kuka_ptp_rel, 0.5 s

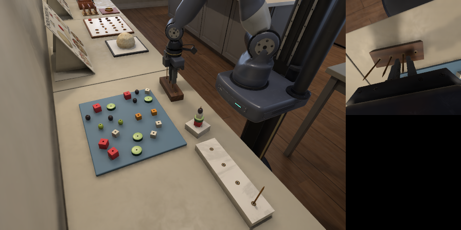R joints 33 34 114 0 31 -32, 337 -178 76, 0 0 -100, 0 100 0, 18. Torso joints 530. Base. Camera 714 554 590, -35 -66 -66, -90 43 5

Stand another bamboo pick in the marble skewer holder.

PTP_REL {A1 -0.06, A2 0.19, A3 -0.18, A4 -0.05, A5 0.03, A6 0.15}
GRIP(1.0)
